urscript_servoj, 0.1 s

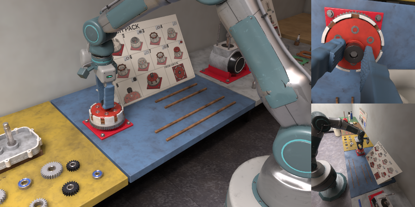R joints -12 32 90 -3 52 120, 632 115 94, 9 -2 -100, 95 -29 9, 30. Torso joints 45. Base. Camera -58 589 584, 59 -62 -52, -72 -69 1
servoj([-0.2044, 0.5643, 1.5779, -0.0483, 0.9086, 2.1030])
rq_move(169)
set_torso([0.045])
set_base([0.000, 0.000, 0.0000])

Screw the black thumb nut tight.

servoj([-0.2142, 0.5725, 1.5623, -0.1023, 0.9536, 2.6288])
rq_move(197)
